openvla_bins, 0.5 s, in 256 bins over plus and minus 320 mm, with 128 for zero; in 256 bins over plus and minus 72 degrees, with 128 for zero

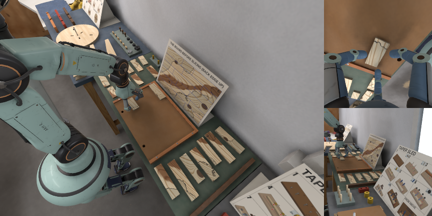R -164 -31 795, 5 52 86, -88 43 -21, 58, tips 0 -36 137, 32 19 138, -32 19 138. Base. Camera 693, 0 -54 -84

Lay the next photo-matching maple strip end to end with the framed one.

128 126 129 128 173 196 105 128 128 128 128 128 128 128 128 128 128 128 128
